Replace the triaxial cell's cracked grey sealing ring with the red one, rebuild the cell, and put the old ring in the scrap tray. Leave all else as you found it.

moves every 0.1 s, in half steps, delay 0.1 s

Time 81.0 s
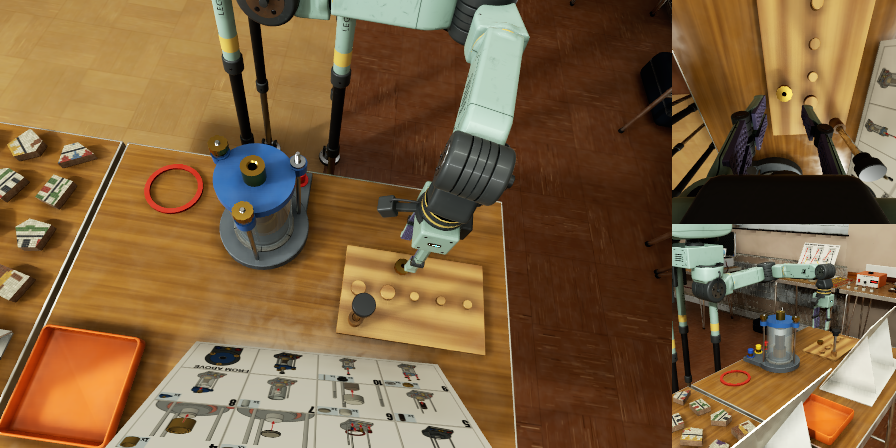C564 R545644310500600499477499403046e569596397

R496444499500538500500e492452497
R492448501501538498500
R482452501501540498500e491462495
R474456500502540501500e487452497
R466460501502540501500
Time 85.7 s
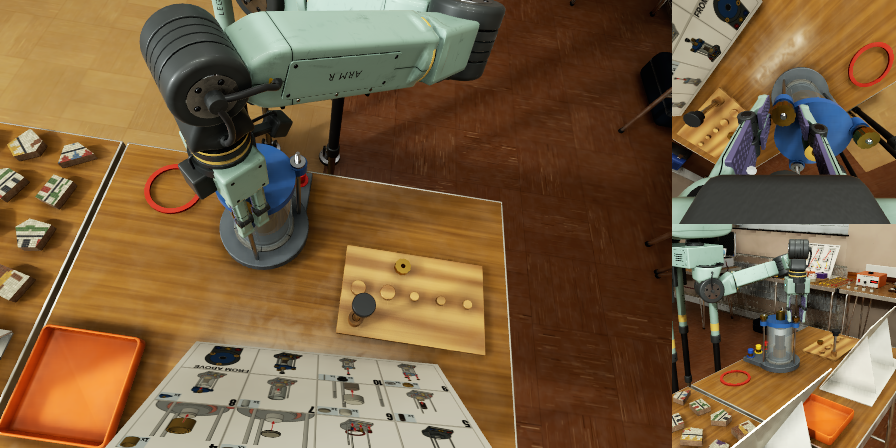C564 R478617312501600500434501575033e548583362

hold
hold
hold
hold
R500500500500500500490
hold
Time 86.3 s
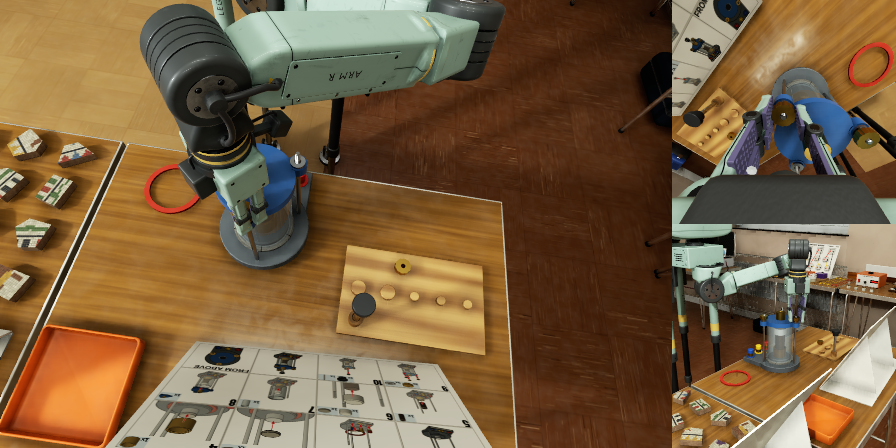C564 R477617312501600500434501575028e548583362

hold
hold
hold
R500500500499478502500
R500500500499454502500
R500498500500422500500
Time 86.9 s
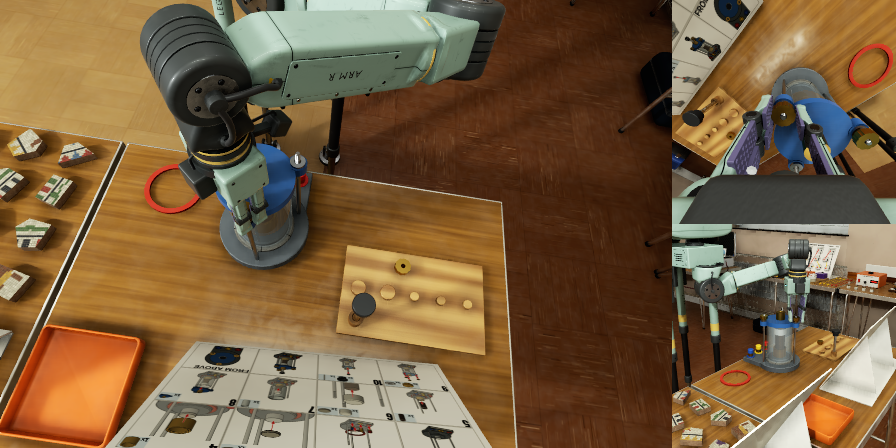C564 R477617312500600500431501572028e548583362

R500498500500400500500e499458517
R502498501500388500500
R500498503500388500500
R500498503500384500500
R500498503500386500500
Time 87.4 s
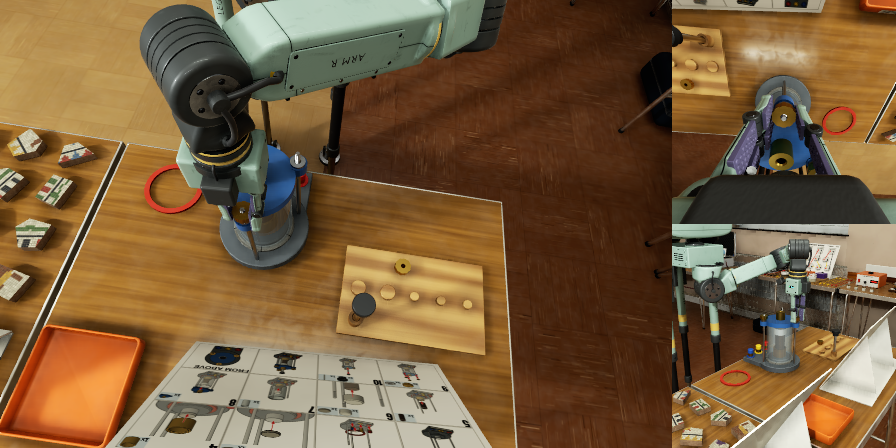C564 R477617312500600499400500497028e548574366

R500498503502388501500e497482510
R499498502499390502500e499494504
R499498502500388500500e500502500
R499498502499390502500e501506498
R499498502499388502500e502504501
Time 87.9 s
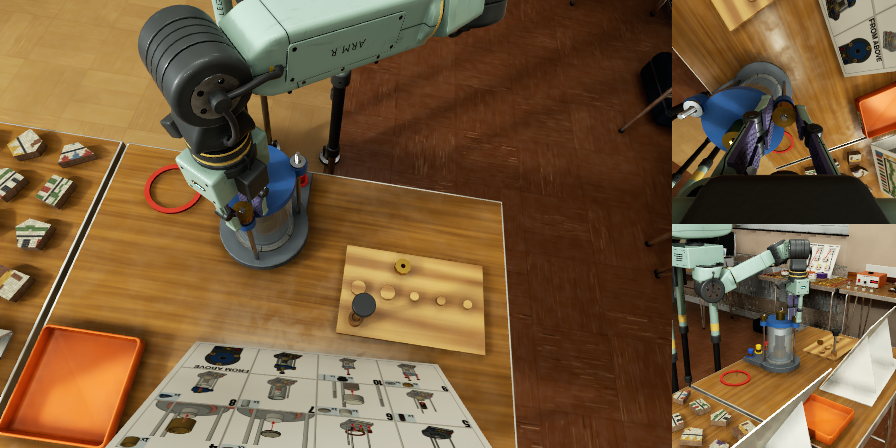C564 R478617312501600500450500414028e547569368

R499498502499388502500e503502500
R499498502499388502500e500496503
R499498502499390502500e502500501
R500498500499388502500e500496503
R500498500499388502500e502500501
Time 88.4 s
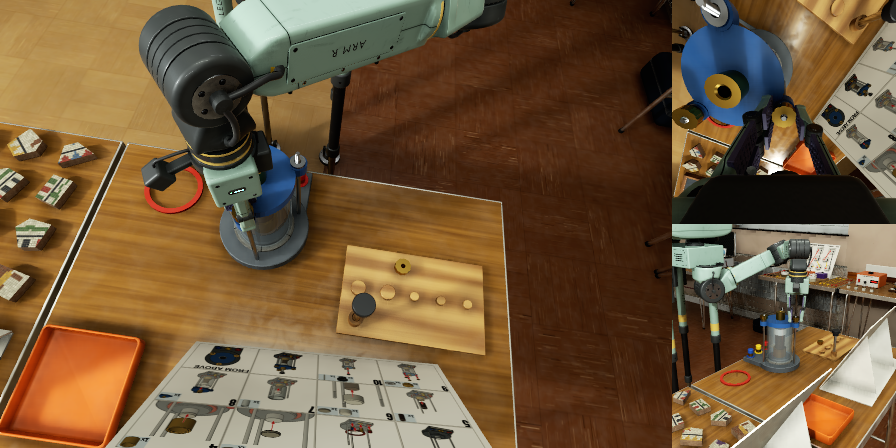C564 R478617312500600500545500411028e547569368

R500498500497390500500e500498503
R500498500498392499500e501508498
R498498499500392500500e499498502
R498498499500388500500e500502497
R498498499498390499500e499492502
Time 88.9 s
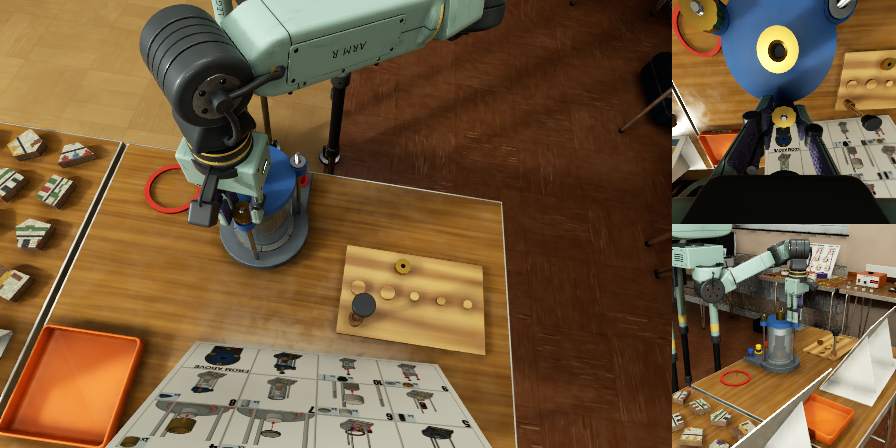C564 R477617312500600500598500480028e547569368

R500498500498390499500e500500500
R500498500498390499500e499492504
R500498500500388500500e500500500
R500498500500390500500e500498500
R502498501500390500500e501504498
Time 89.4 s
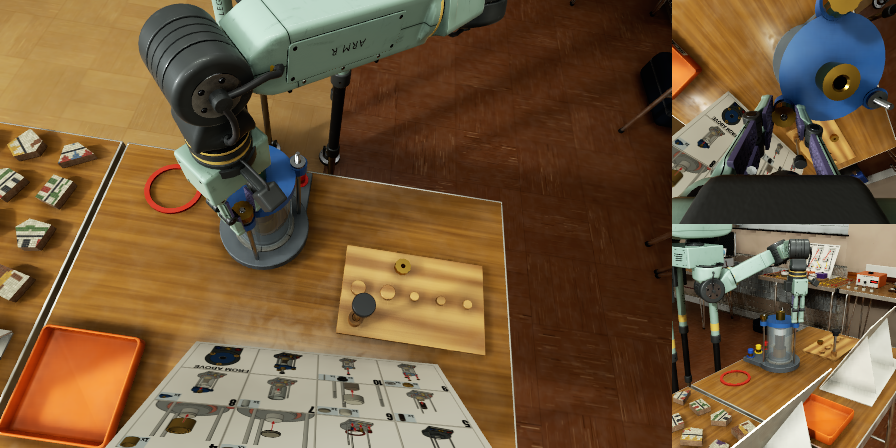C564 R477617312500600500562500578028e547569368

R502498501500390500500
R502498501500392500500e493470515
R502498501500410500500
R502498501500434500500e497488508
R502498501500464500500
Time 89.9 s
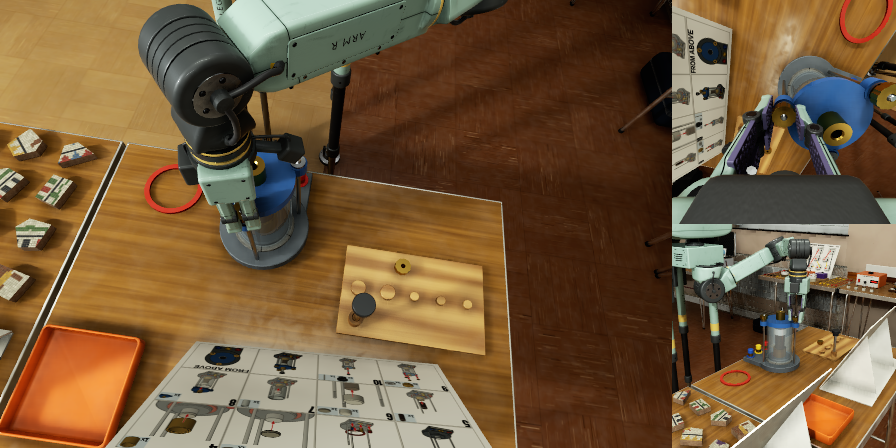C564 R477617312500600500474500597028e546564370

R502498501500486500500
hold
hold
R500498503500502500514
hold
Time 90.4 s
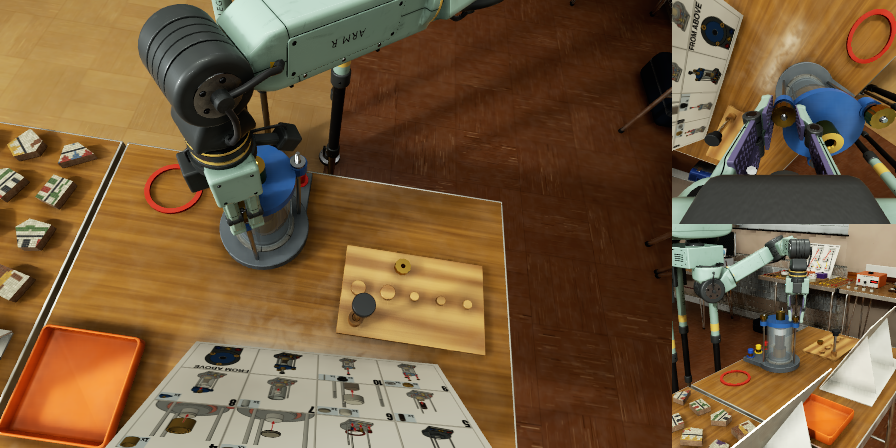C564 R477617312500600500459500591028e546564370

R502498501
hold
R501502498500502500500
R500502500500522500500
R500500500500546500500e506524487
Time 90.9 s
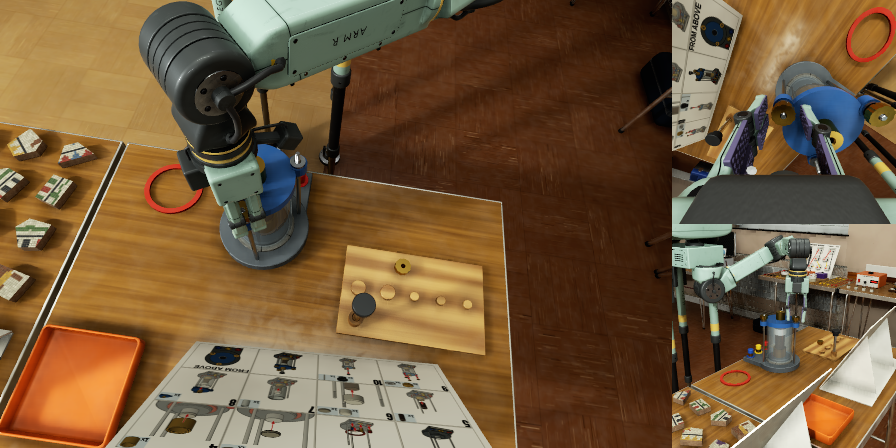C564 R478617312500600500460500592042e546564371

R500500500500576500500
R500500500500598500500
R500502500500606497500
R498500499498610499500e503544477
R499500502500612500500
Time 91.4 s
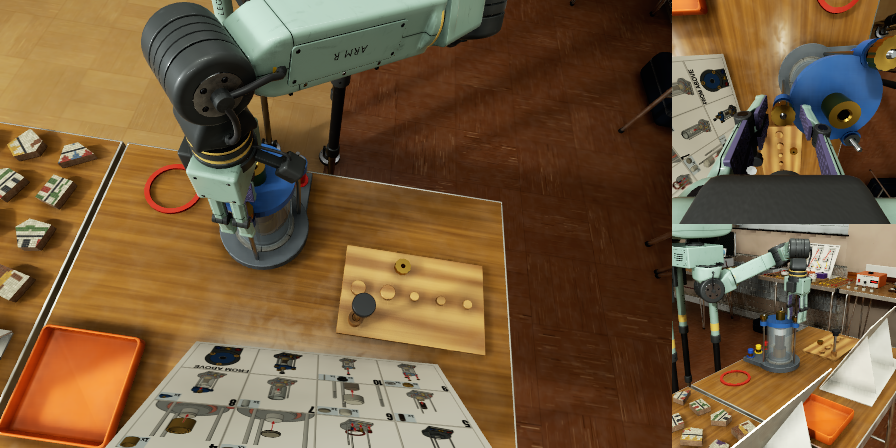C564 R478617312500600500518500598042e548572367

R500500500500610500500e499512494
R500500500501608498500
R500498500501608498500e499494502
R500500500500612500500e500502497
R500500500500612500500e501490506
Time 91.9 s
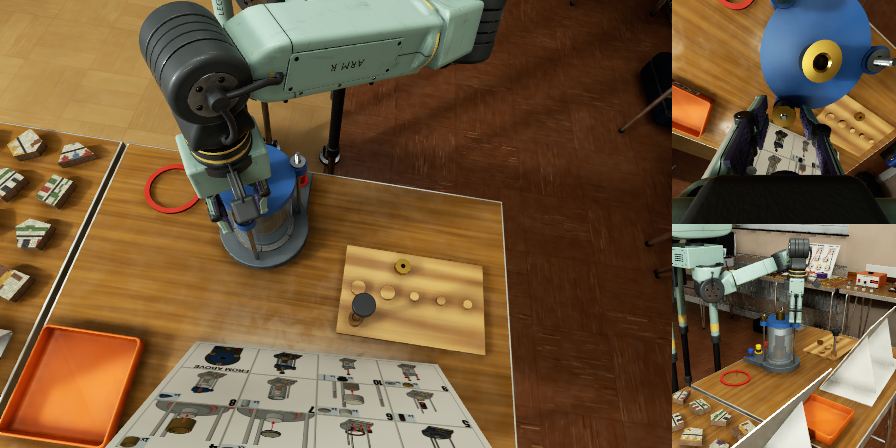C564 R477617312500600500596500529042e548578364

R499502502500610500500
R500502500500610500500e500494503
R498500499500612500500
R501498498500610500500e499496502
R500500500500610500500e499500502
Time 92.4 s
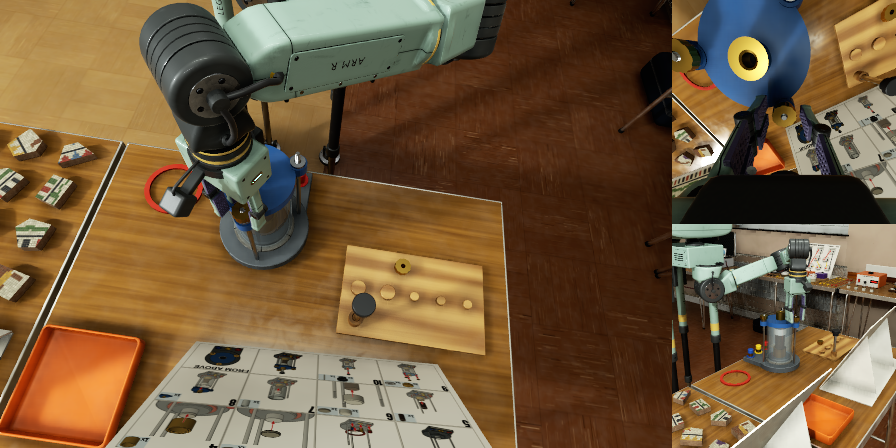C564 R477617312500600500576500435042e548577364

R502500501500612500500e499492504
R499500502500612500500e500500500
R500500500500612500500e501506496
R498500499500612500500e498500499
R501500498500610500500e500500500
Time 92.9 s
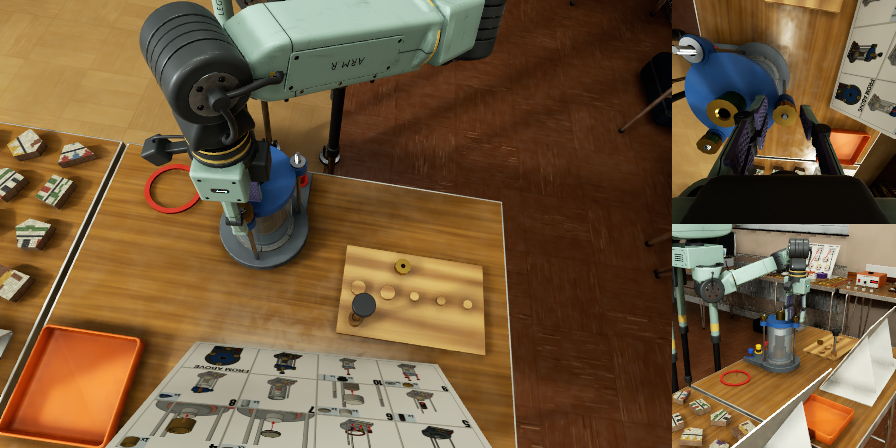C564 R477617312500600500486500401042e548578364

R502500501500610500500e500494503
R500500500500612500500e500500500
R500500500500612500500e499494502
R500500500500610500500
R500498500500610500500e500498500
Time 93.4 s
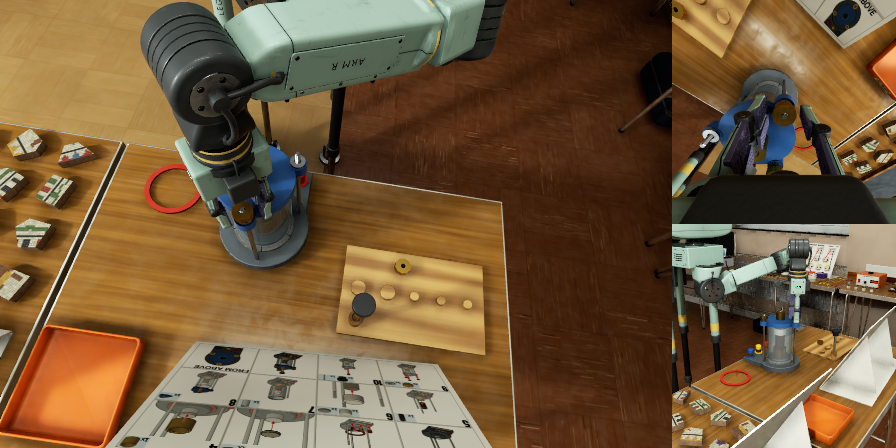C564 R477617312500600500409500458042e548577364

R500502500500612500500e498502499
R501500498498610499500
R500502500500608500500e498508496
R500500500501588498500e499494502
R502500501500564500500
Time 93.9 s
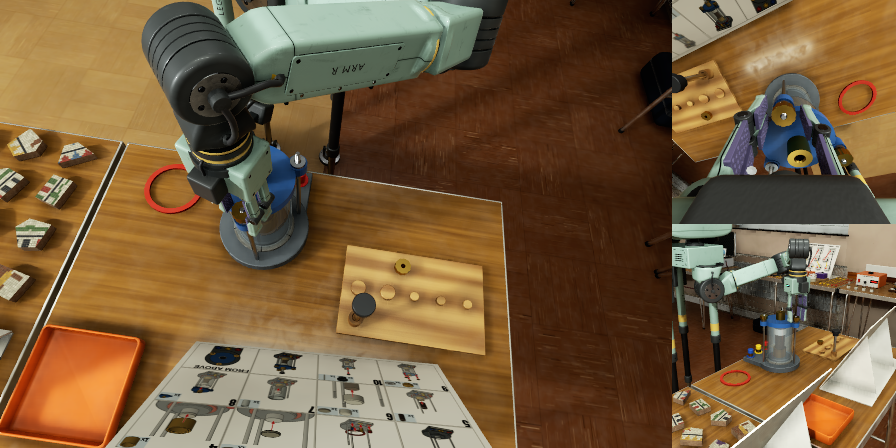C564 R477617312500600500415500553042e548579363

R500500500500534500500
hold
hold
R499500502500500500479
hold
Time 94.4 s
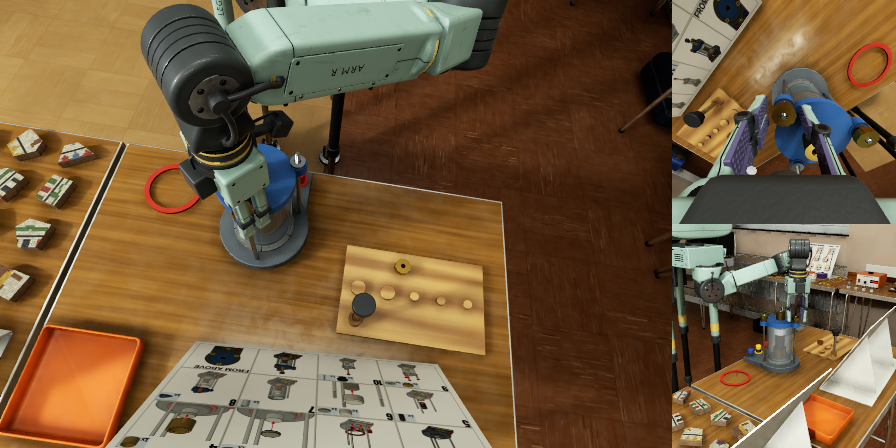C564 R478617312500600500434500575042e548580363

R500500500
hold
hold
hold
hold
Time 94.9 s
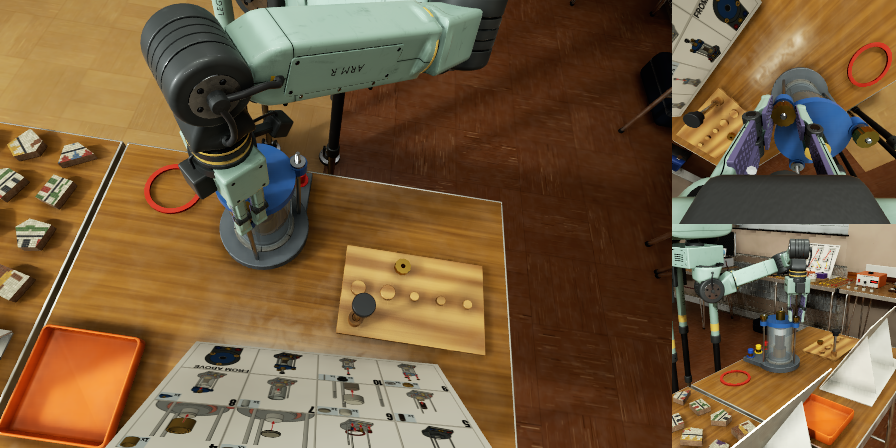C564 R477617312500600500434500575028e548580363

R500500500500500500490
hold
hold
hold
hold
R500498500500478500500
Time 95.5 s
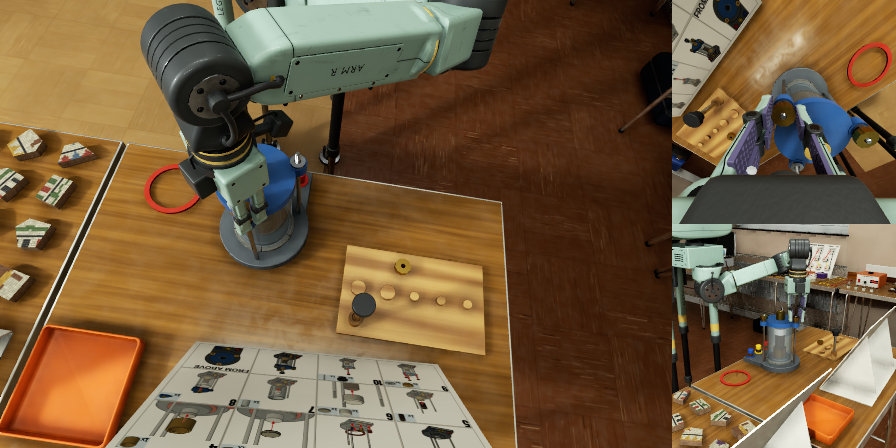C564 R477617312500600500434500575028e548580363

R500498500500452500500
R500498500498424499500
R502498501498404499500e498458519
R502498501500390500500
R502498501500390500500
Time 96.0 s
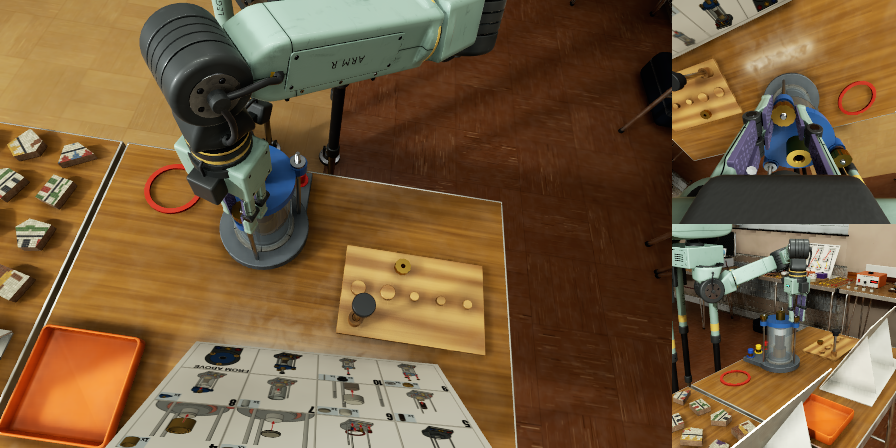C564 R477617312500600500406500534028e548575366

R502498501500390500500e497480510
R502498501500392500500
R502498501500390500500e500500500
R502498501500388500500
R502498501500388500500e501506498
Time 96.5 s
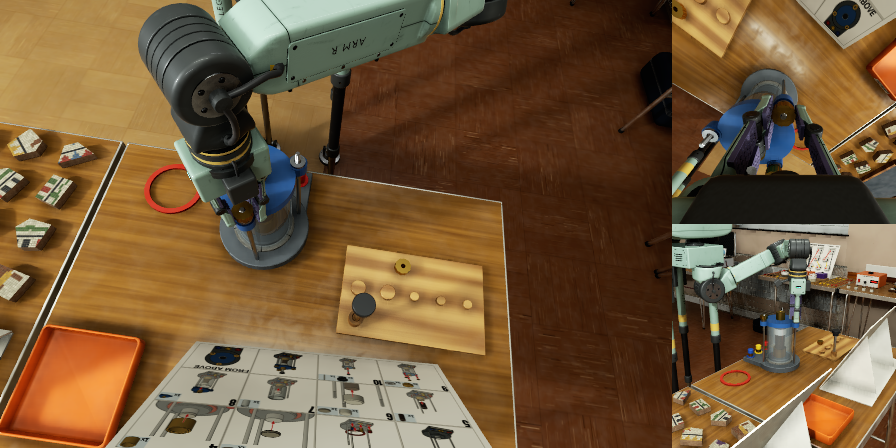C564 R477617312500600500414500449028e547569368

R502498501500388500500e499496502
R502498501500388500500e501506498
R502498501500388500500e500500500
R502498501500392500500e501506498
R502498501500392500500e500496503
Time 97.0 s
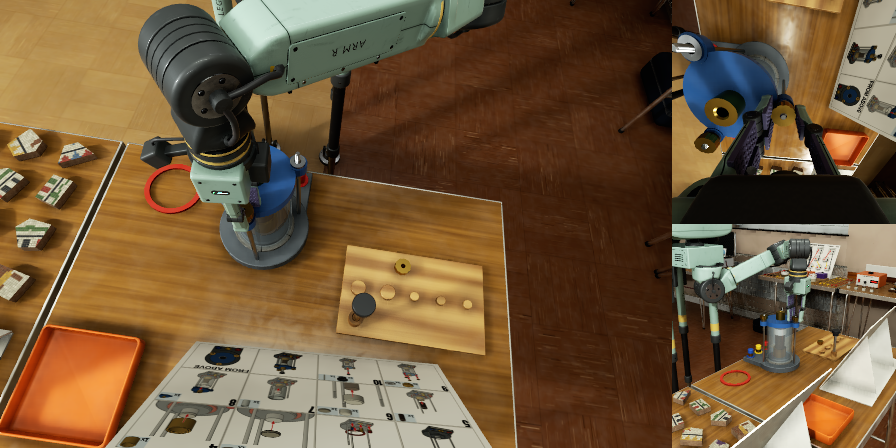C564 R477617312500600500508500400028e547569368

R502498501500390500500e500500500
R500498503500388500500e499496502
R500498503500390500500e501502498
R499498502500390500500e501506496
R499498502500388500500e500502497
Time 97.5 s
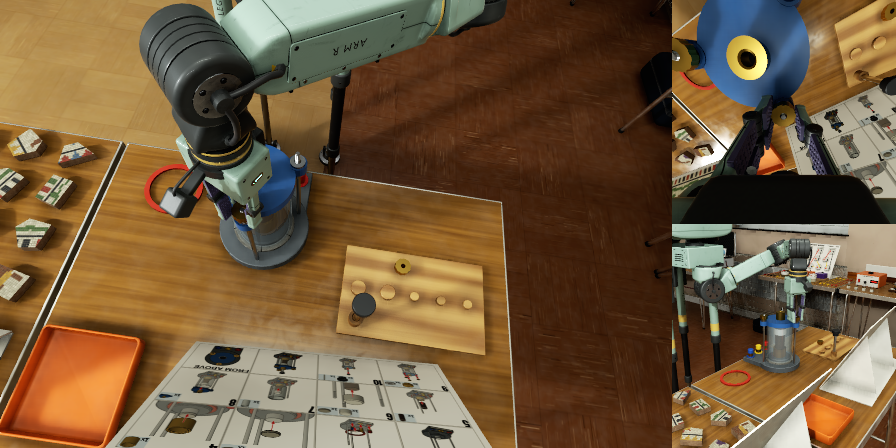C564 R478617312500600500587500452028e547569368

R499496502500388500500e498500499
R499496502500390500500e499496502
R499496502500390500500e500498500
R499496502500388500500e499494502
R499498502500388500500e499498502
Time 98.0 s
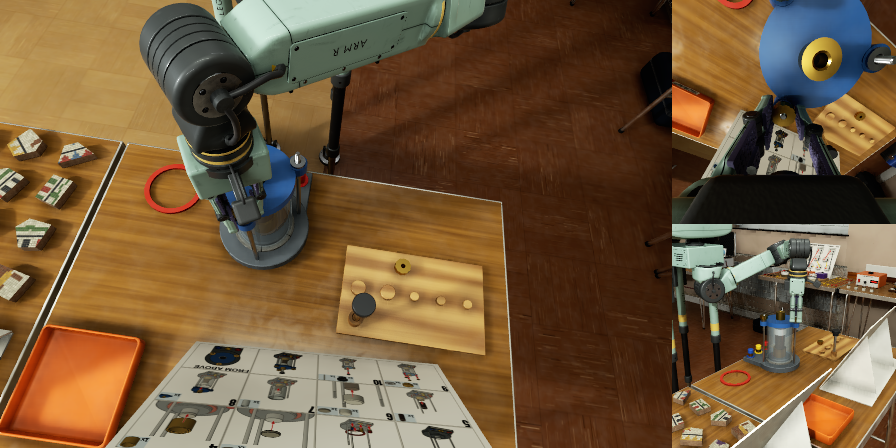C564 R478617312500600500588500548028e547569368

R500498500500390500500e499496502
R500498500500390500500e501508496
R500498500500390500500e499496502
R500498500500392500500
R500498500500412500500
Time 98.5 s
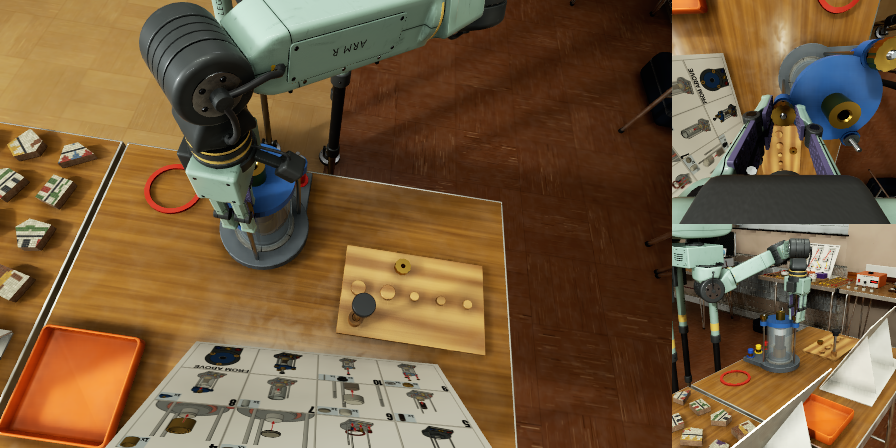C564 R478617312500600500507500600028e547569368

R500498500500434500500
R500498500500464500500e496488505
hold
hold
hold
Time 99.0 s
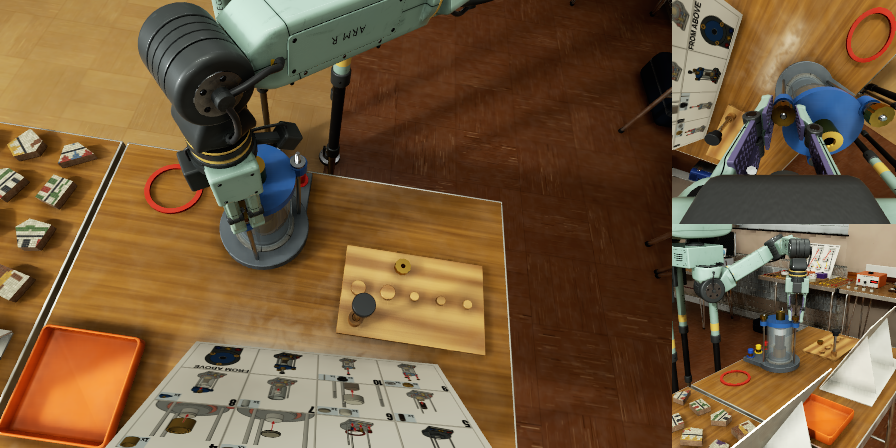C564 R478617312500600500459500591028e546563371

R500498500500500500515
hold
hold
hold
hold
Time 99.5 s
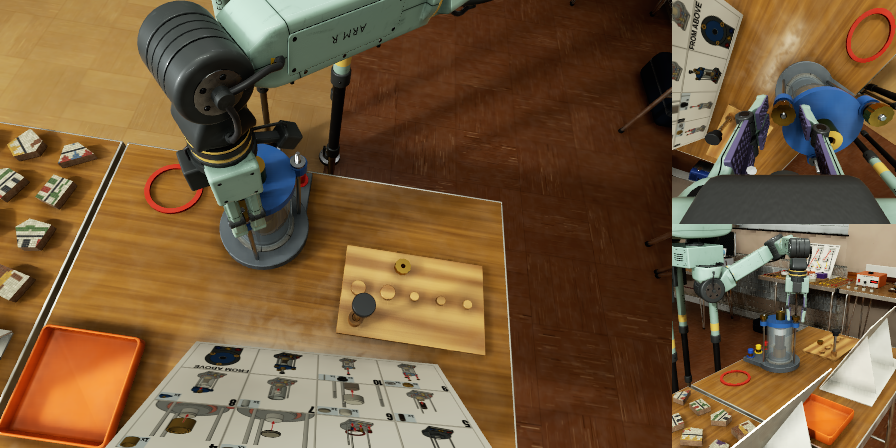C564 R478617312500600500459500591043e546563371

hold
R500500500500512500500
R500500500500534500500
R500500500500562500500
R500502500500588500500
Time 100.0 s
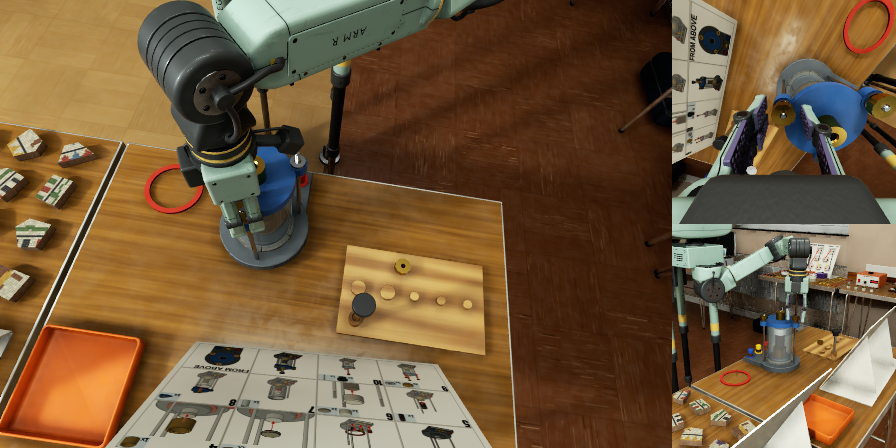C564 R478616312500600500474500596043e546564370

R500502500500604500500
R500500500498608499500e506548477
R500500500500610500500
R500500500500610500500
R500500500501610498500e499510494
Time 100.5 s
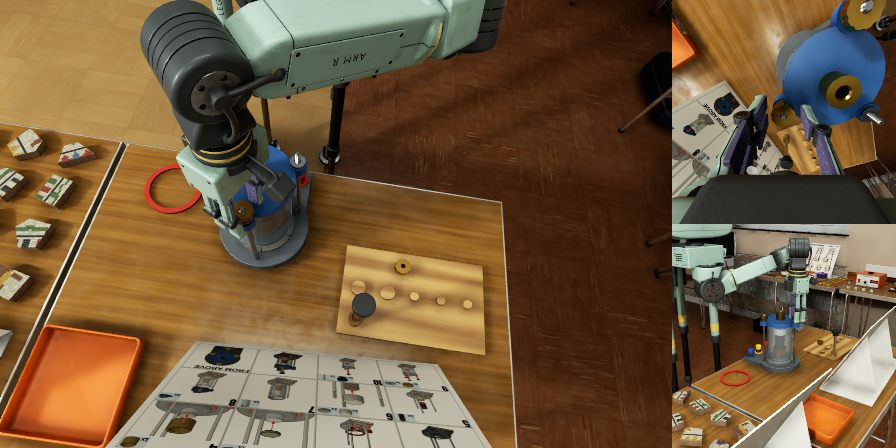C564 R478617312500600500563500578043e548575365

R497500500500610497500e498502496
R500500500500608500500e499492502
R500502500500610500500
R501500498500610500500e500498503
R500500500500610500500e500500500
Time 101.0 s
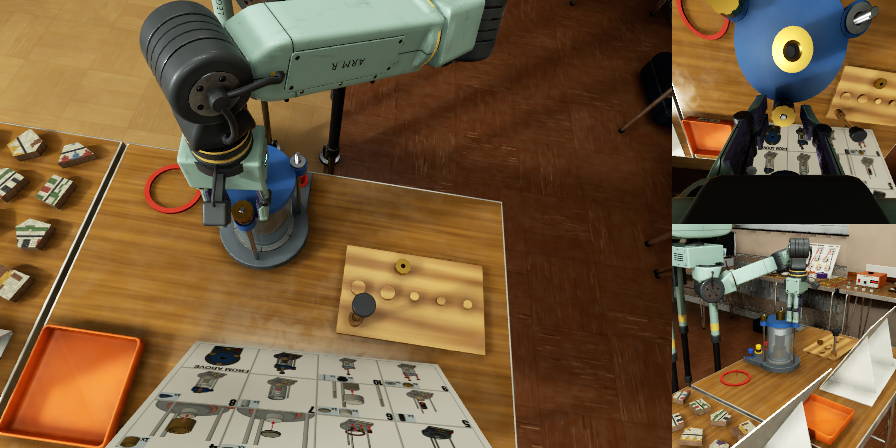C564 R478617312500600500600500499043e548577364

R502498501500610500500e499490504
R499500502500612500500e500500500
R500500500500612500500e499494502
R498500499500612500500e500502497
R500500500500610500500e500504497
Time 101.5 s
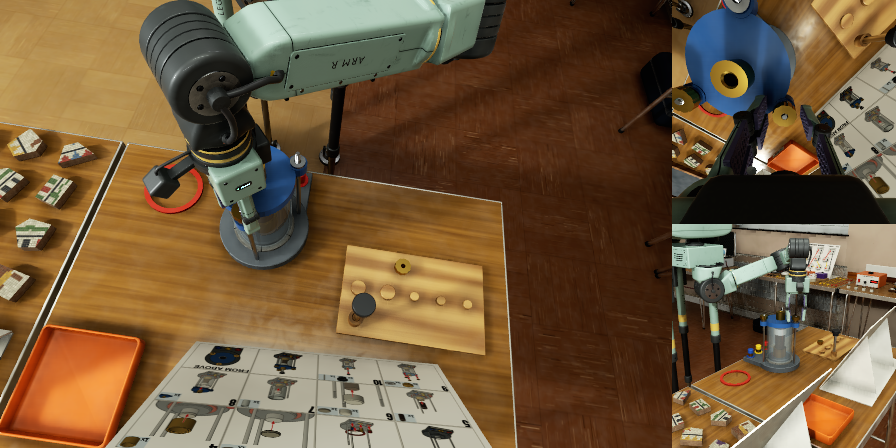C564 R477617312500600500553500415043e548577364

R500502500500612500500e498502499
R500500500500612500500e499498502
R500498500500608500500e499496502
R500498500500610500500
R500500500500610500500e498500499
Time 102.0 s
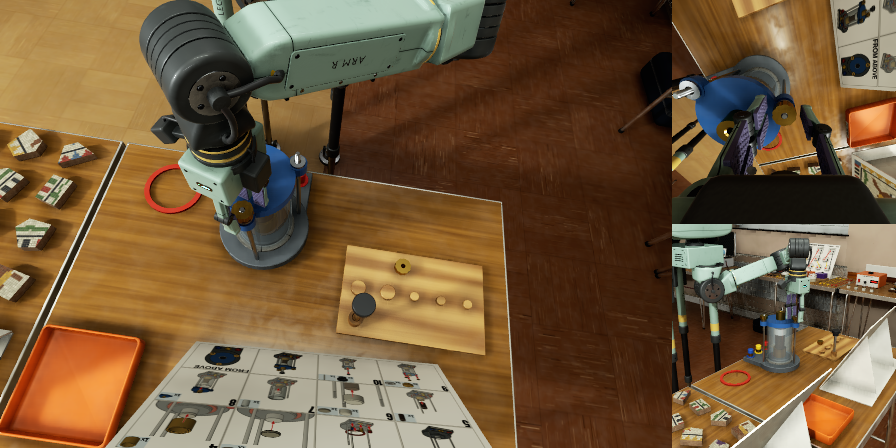C564 R477617312500600500458500409043e548577364

R498502499500612500500e498500499
R500500500498610499500e498488503
R500500500500612500500e500500497
R502500501501612498500e500492503
R500500500500610500500
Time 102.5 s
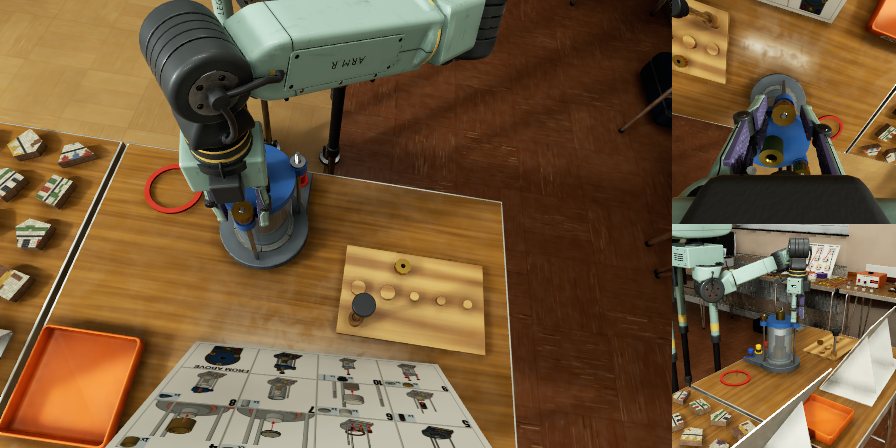C564 R477617312500600500400500496043e548577364

R500500500500612500500e500524490
R500500500500598500500
R500500500500576500500
R500500500500550500500
R500500500498522499500
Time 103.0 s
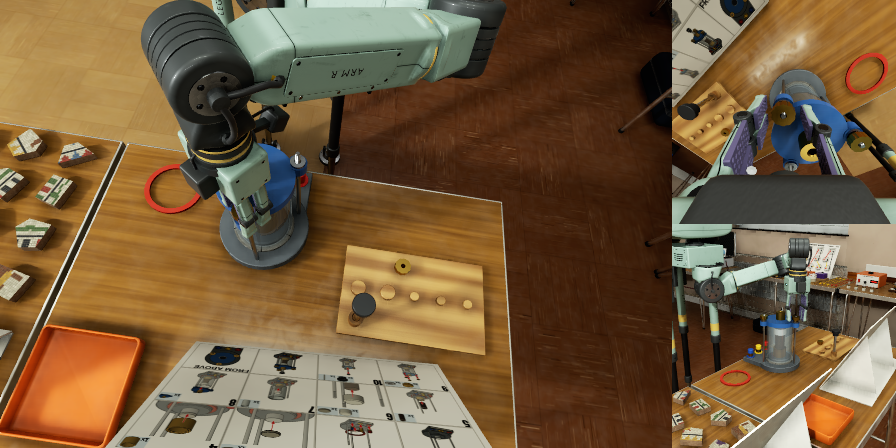C564 R477617312500600500430500572043e548582362

R500500500
hold
R500500500501498498478
hold
hold
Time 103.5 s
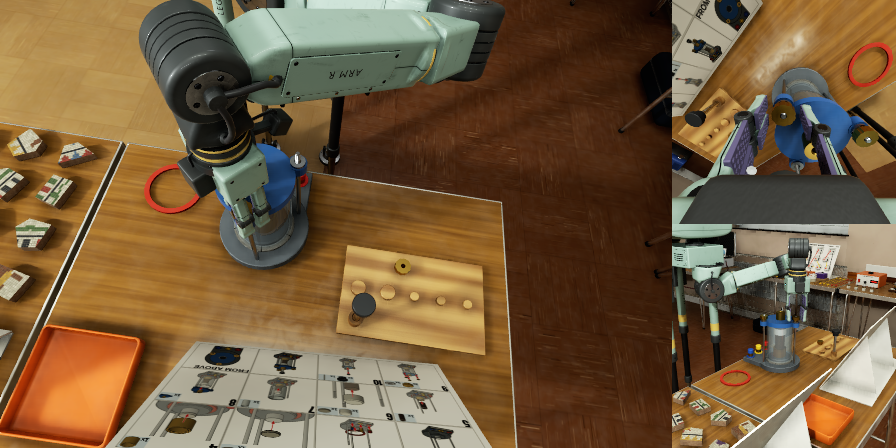C564 R477617312501600500434501575039e548583361

hold
hold
hold
hold
R500500500500500503490
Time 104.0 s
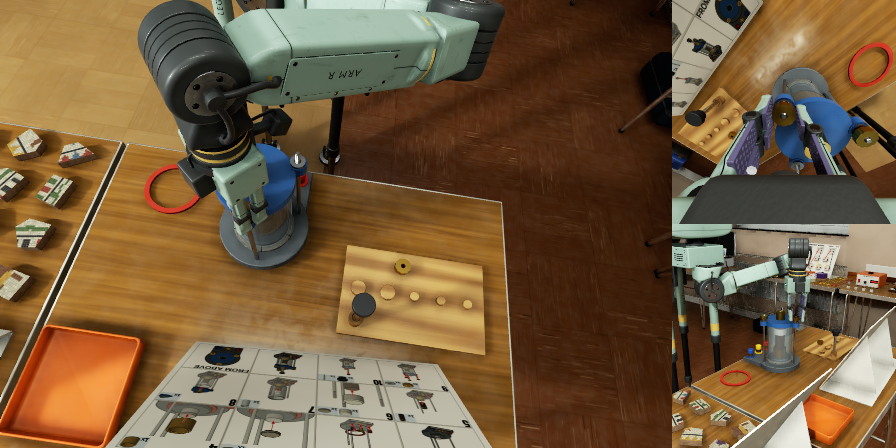C564 R478617312501600500434501575028e548583361

hold
R500500500500500500500
hold
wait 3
R500500500500478500500
R500500500500452500500
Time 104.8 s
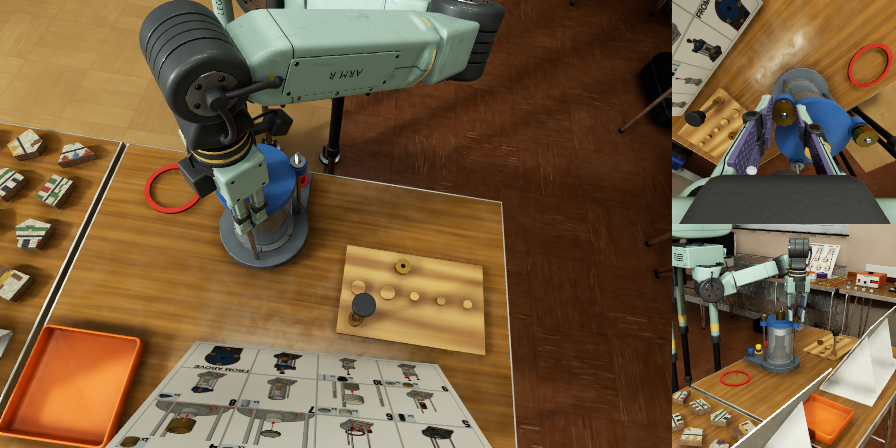C564 R478617312500600500434501575028e548583361

R500500500500424500500
R500500500500404500500
R500500500500390500500e498456522
R500500500499388502500
R500500500499390502500
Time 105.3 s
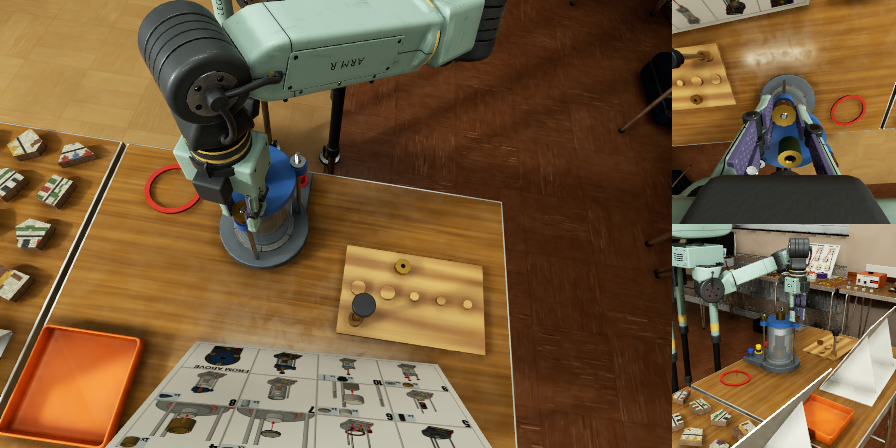C564 R477617312501600500401501515028e548576365

R500500500499388502500
R500500500500390500500e499484507
R500500500499388502500e500494503
R500500500499388502500e503502500
R500500500500390500500e500496503
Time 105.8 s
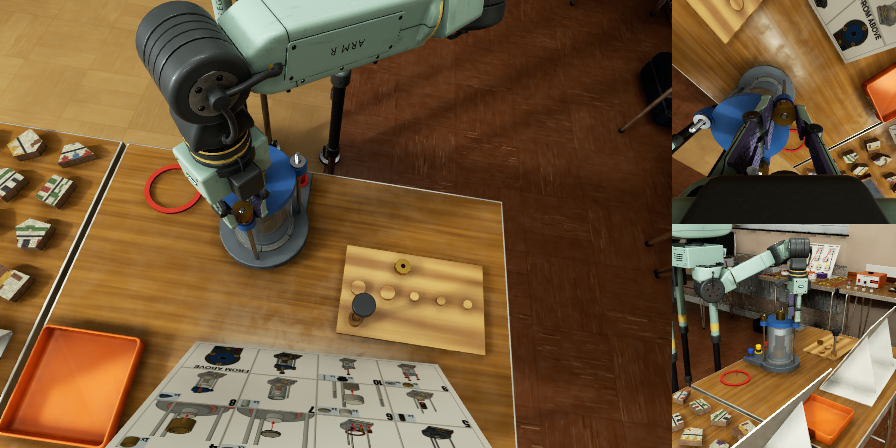C564 R477617312500600500434500425028e547569368

R500500500499388502500e502502501
R502500501499390502500e501498506
R502500501500388500500e502502501
R502500501498388499500e501508498
R500500503498392499500e503502500
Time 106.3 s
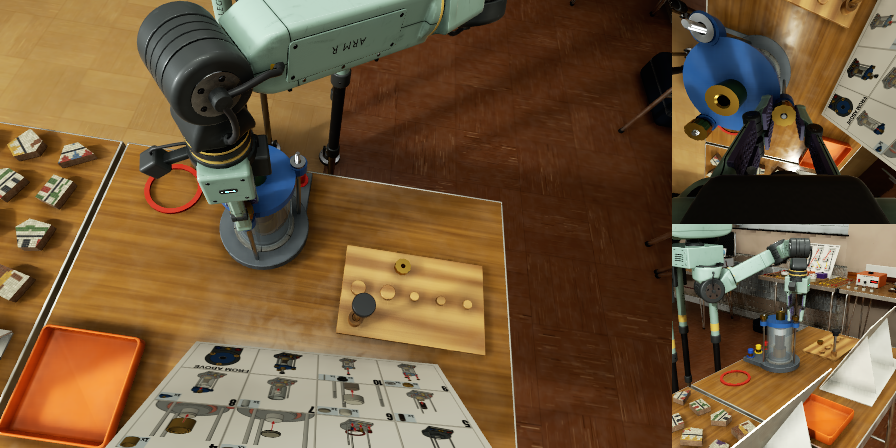C564 R477616312500600500528500404028e547568368

R500500503500390500500e502500501
R502500501498388499500e502494504
R502500501498388499500e500500503
R502500501500388500500e500496503
R500500503500390500500e500498503
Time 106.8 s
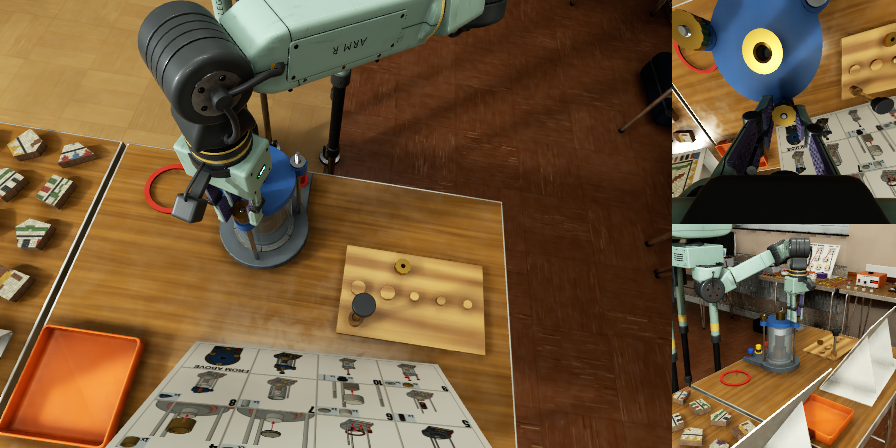C564 R477616312500600500596500471028e547569368

R500500503500390500500e499496502
R500500503500388500500e501508496
R499500502500390500500e500498500
R499500502500388500500e500502497
R499500502500388500500e498494503
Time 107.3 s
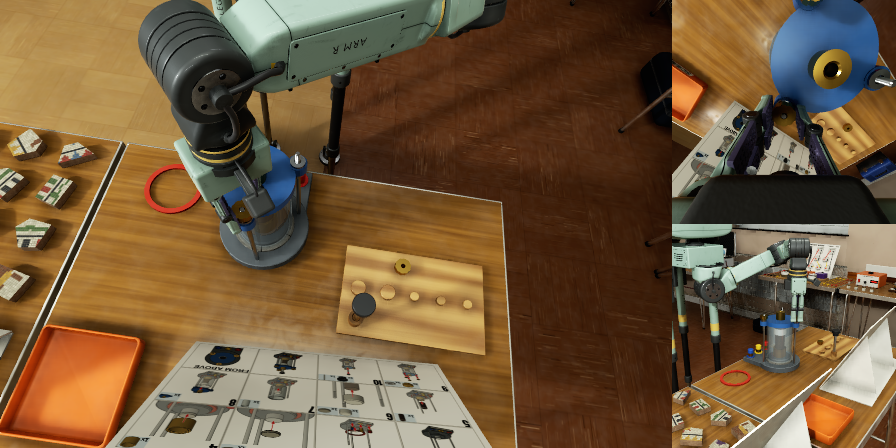C564 R478616312500600500583500556028e547569368

R499500502500390500500e500502500
R500500500500388500500e498492503
R500500500500394500500
R499500502500412500500
R499500502500436500500e498488506
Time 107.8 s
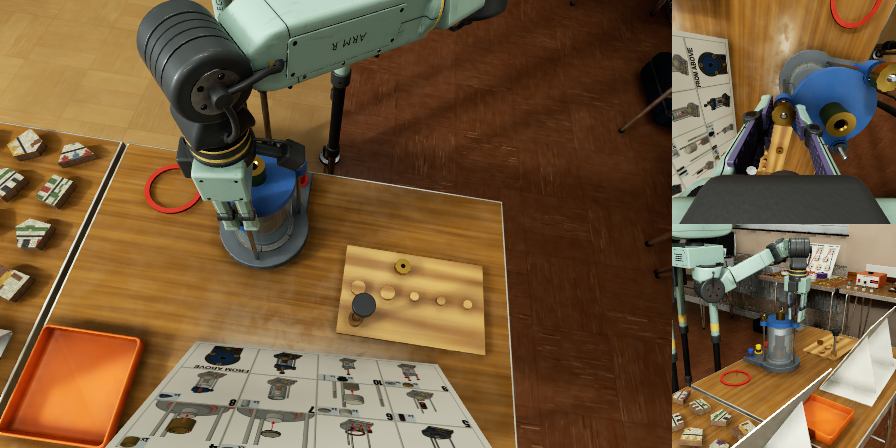C564 R478616312500600500488500599028e546566369

R499500502500464500500
hold
hold
hold
R500500500500502500514
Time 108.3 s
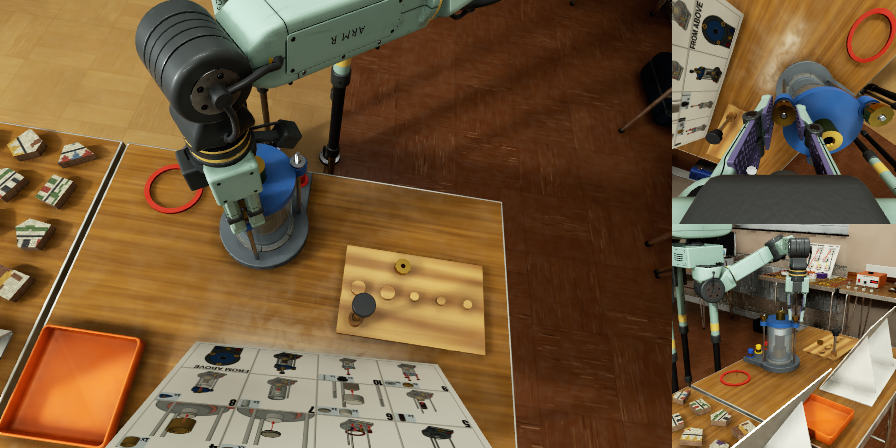C564 R478616312501600500458500591028e546564370

hold
R499500502
hold
hold
hold
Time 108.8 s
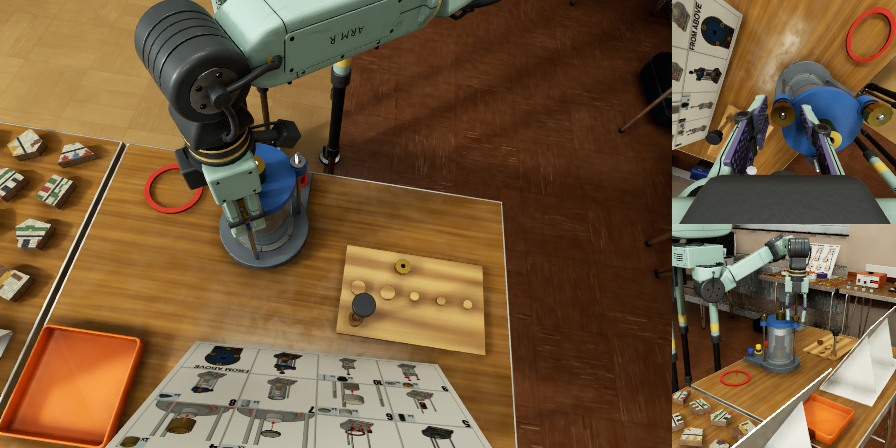C564 R477616312501600500459500591042e546564370

R501500498500512500500
R501500498500532500500
R501500498500562500500
R500500500500588500500e511544480
R500500500500604500500
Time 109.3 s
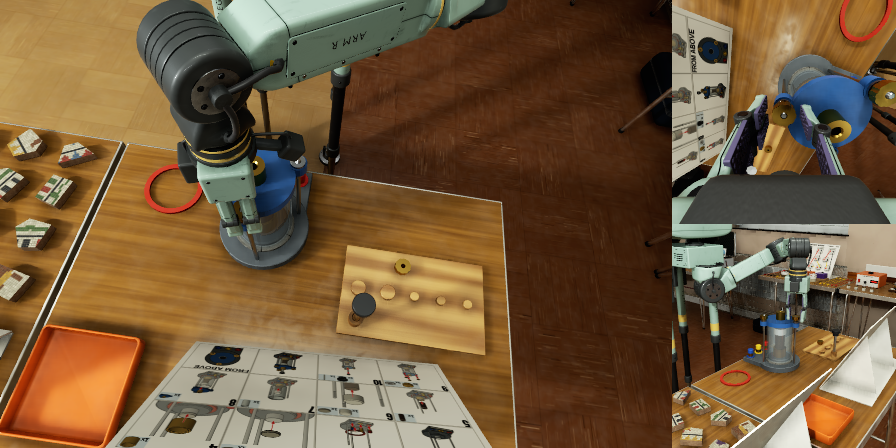C564 R478616312500600500490500599042e547566369

R499502502500608500500
R499500502500610500500
R500500500501610498500e500518490
R500502500501612498500e498510493
R500500500500612500500e499496502
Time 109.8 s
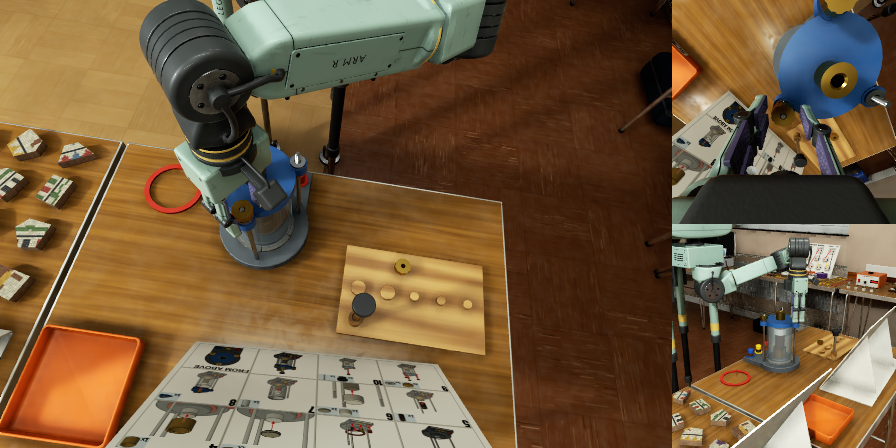C564 R478616312500600500577500563042e548577365

R500500500500608500500e500500500
R500498500500612500500e498502499
R498500499500610500500e498502499
R500500500500610500500e500498500
R500500500500612500500e500496500
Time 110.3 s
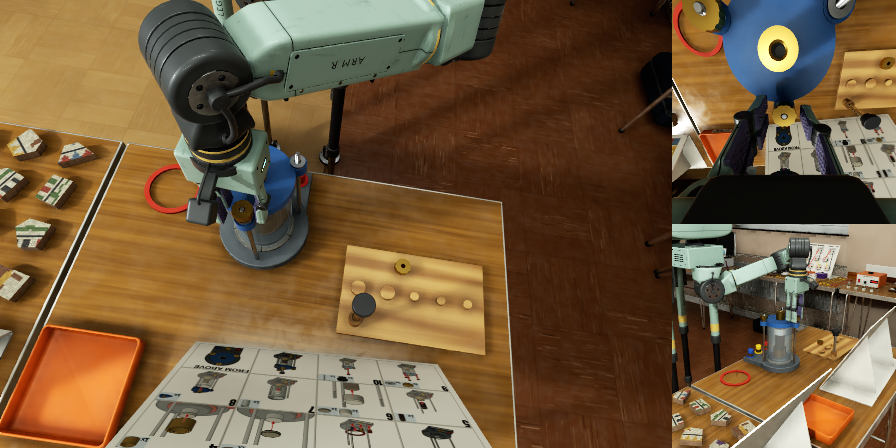C564 R477616312500600500595500470042e548577364

R500500500500610500500e500498500
R500500500500608500500e499498502
R500500500500610500500e500508497
R500500500500610500500e500500500
R500500500500612500500e501502498
